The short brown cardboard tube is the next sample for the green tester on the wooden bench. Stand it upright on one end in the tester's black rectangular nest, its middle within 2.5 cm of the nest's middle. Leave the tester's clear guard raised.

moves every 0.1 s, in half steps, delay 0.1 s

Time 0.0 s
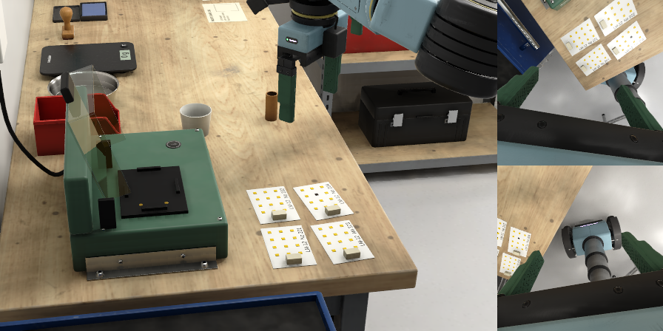C530 R557635622500600500557500582110e612604667 L522630527501600500558499582110e557579461

hold
L499508506502504502500
L501522514507508505500
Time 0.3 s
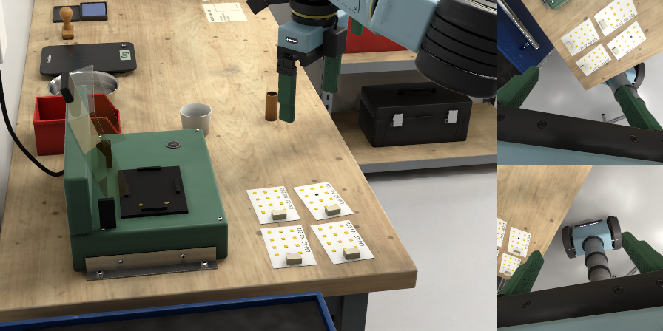C530 R557635622500600500557500582110e612604667 L522631527500600501558499581110e557579461

L500536520512516508500
L500544529517522511500e493582487
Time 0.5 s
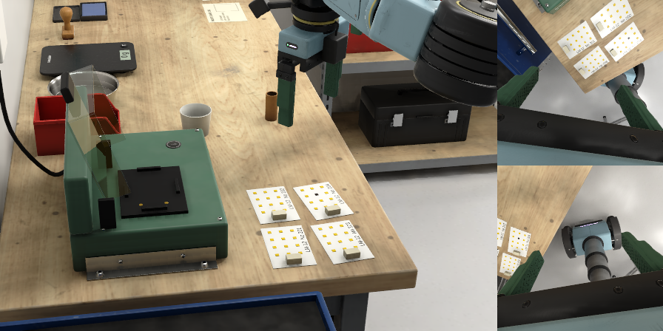C530 R557635622500600500557500582110e612604667 L522635530498600505563497578110e557584460

L499546533519526512500e490616492
L499540535519528514500e496634499
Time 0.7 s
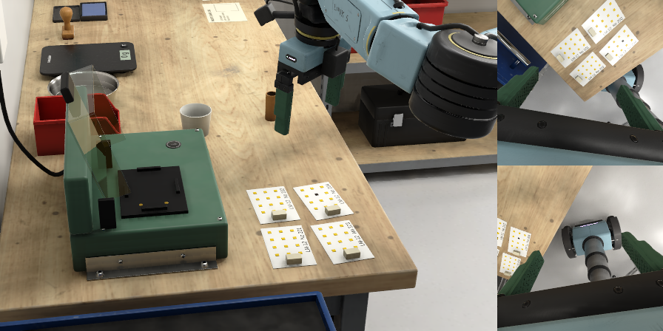C530 R557635622500600500557500582110e612604667 L522640533494599513571495571110e556596459

L499536533519526514500e505622503
L499532533519526514500
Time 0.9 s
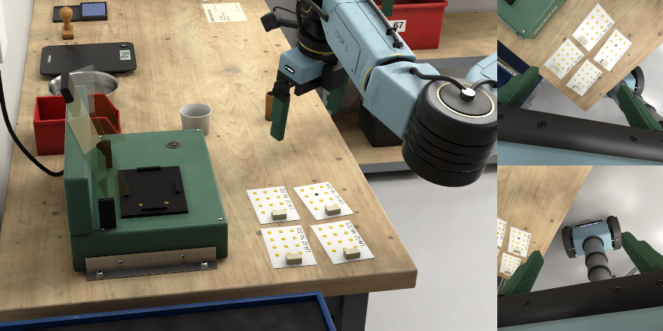C530 R557635622500600500557500582110e612604667 L522644537490597521578494563110e556610459

L497530533519526514500
L497530535519526514500
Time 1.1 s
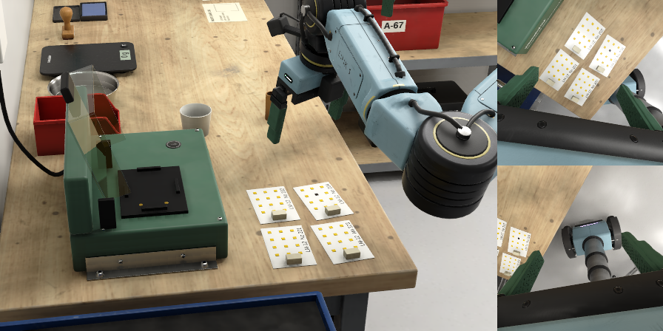C530 R557635622500600500557500582110e612604667 L522646540488595527582494556110e557615460

L497530535521526514500
L498530539521528514496
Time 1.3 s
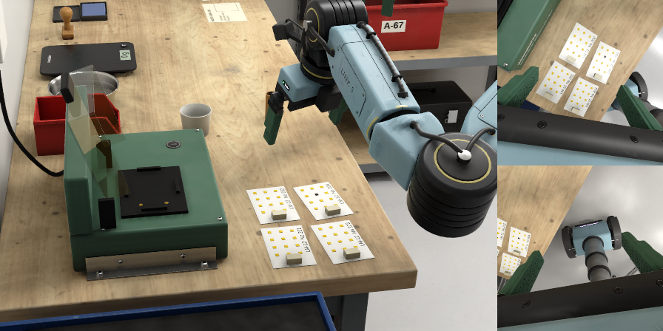C530 R557635622500600500557500582110e612604667 L521650545486591538589495545110e560626461

L497530544519528514500
L494532550519526514494
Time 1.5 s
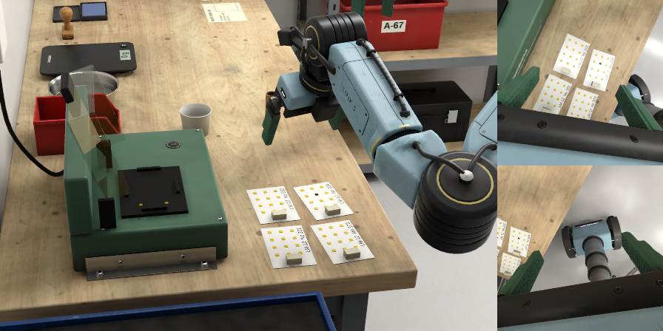C530 R557635622500600500557500582110e612604667 L521654550485587547594497535106e562631462

L490536563517520511500
L487542576509512506494e475536546
